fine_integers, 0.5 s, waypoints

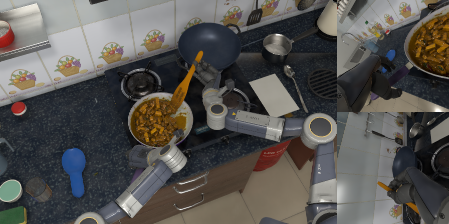R 766 -134 383, 94 31 13, 33 -82 -46, 0, tips 16 38 124, 22 53 126, 6 52 125, -12 51 121, -27 49 109. L 556 161 204, 5 5 -100, -76 -64 -7, 57, tips 15 -11 125, 24 -83 125, 6 -83 125, -10 -40 66, -22 -39 59. Base. Camera 42 237 1351, 50 -17 -85, -36 -93 -2
76584,-13400,38313,-17511,1480,-18403,0,1552,3835,12419,2157,5283,12563,568,5194,12494,-1242,5086,12080,-2722,4896,10926,55594,16099,20394,-27894,12951,-423,5680,1526,-1097,12464,2397,-8277,12521,601,-8276,12530,-1007,-4022,6612,-2177,-3876,5925,0,0,0

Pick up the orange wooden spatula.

76709,-13847,36551,-17472,1414,-18477,0,1982,7666,10315,1873,3044,11442,516,4185,11970,-1166,4816,11947,-2613,4771,10873,55630,16130,20309,-27900,12946,-427,4704,1526,-1497,12464,2398,-7683,12522,601,-7776,12530,-1011,-3973,6539,-2141,-3899,5843,-5,-2,-3
